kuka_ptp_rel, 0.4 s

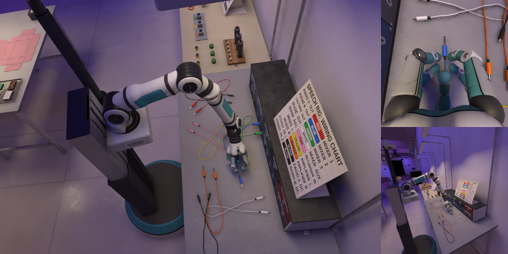R joints 9 64 96 108 -45 115, 546 -245 909, -7 -67 -74, -52 66 -54, 26, tips 0 -25 147, 24 -8 147, 11 15 146, 12 -17 93, -17 -5 146. Torso joints 876. Base. Camera 329 -766 2225, 2 54 -84, 97 -23 -13

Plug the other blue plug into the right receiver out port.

PTP_REL {A1 4.15, A2 4.26, A3 -3.20, A4 -5.57, A5 1.62, A6 1.27}
GRIP(26.3)
